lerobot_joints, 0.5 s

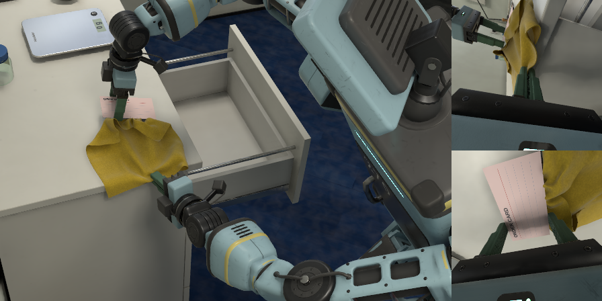R joints -38 102 50 89 92 -65 19, 490 -565 871, 17 -3 -99, 17 99 0, 75. L joints 85 -18 -99 52 -125 -5 -82, 459 -353 819, 21 -95 -21, -4 20 -98, 2. Torso joints 401. Camera 813 730 2064, -30 -64 -71, -93 37 6
{"right_j1.pos": -37.9, "right_j2.pos": 102.0, "right_j3.pos": 50.1, "right_j4.pos": 88.7, "right_j5.pos": 92.5, "right_j6.pos": -65.3, "right_j7.pos": 18.9, "right_grip.pos": 68, "left_j1.pos": 84.7, "left_j2.pos": -17.9, "left_j3.pos": -99.0, "left_j4.pos": 52.3, "left_j5.pos": -124.8, "left_j6.pos": -4.7, "left_j7.pos": -81.9, "left_grip.pos": 2, "t1.pos": 401.1}

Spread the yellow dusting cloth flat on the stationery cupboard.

{"right_j1.pos": -39.9, "right_j2.pos": 104.3, "right_j3.pos": 49.3, "right_j4.pos": 77.6, "right_j5.pos": 98.7, "right_j6.pos": -65.9, "right_j7.pos": 8.5, "right_grip.pos": 64, "left_j1.pos": 84.7, "left_j2.pos": -17.9, "left_j3.pos": -99.0, "left_j4.pos": 52.3, "left_j5.pos": -124.8, "left_j6.pos": -4.7, "left_j7.pos": -81.9, "left_grip.pos": 0, "t1.pos": 401.1}
